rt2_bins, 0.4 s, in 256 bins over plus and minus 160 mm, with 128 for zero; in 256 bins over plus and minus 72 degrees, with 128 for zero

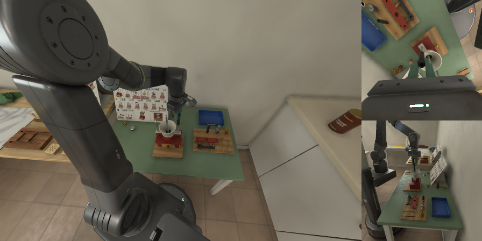R 90 -440 292, 0 0 -100, 9 100 0, 17. Base. Head -61 50. Camera -133 -69 776, 31 -56 -77, -88 -48 0

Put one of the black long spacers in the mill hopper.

0 128 128 98 128 128 128 255 128 128 128 128 128
